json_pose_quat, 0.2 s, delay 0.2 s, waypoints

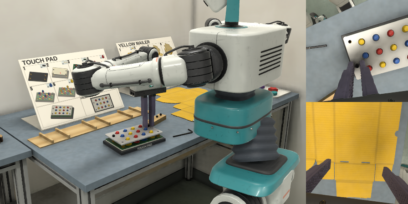R 331 -347 949, 0 0 -100, -97 23 0, 126. L 350 73 873, 0 0 -100, 37 93 0, 15. Base. Camera -446 1027 1354, 60 -74 -30, -78 -63 0
{"right": {"position": [0.331, -0.347, 0.949], "rotation": [0.000, 0.620, -0.785, -0.001], "gripper": 0.126}, "left": {"position": [0.350, 0.073, 0.873], "rotation": [0.001, -0.187, -0.982, 0.001], "gripper": 0.015}, "base": [0.000, 0.000, 0.000]}

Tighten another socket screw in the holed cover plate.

{"right": {"position": [0.332, -0.347, 0.949], "rotation": [0.000, 0.622, -0.783, -0.003]}, "left": {"rotation": [0.001, 0.208, -0.978, 0.001]}}
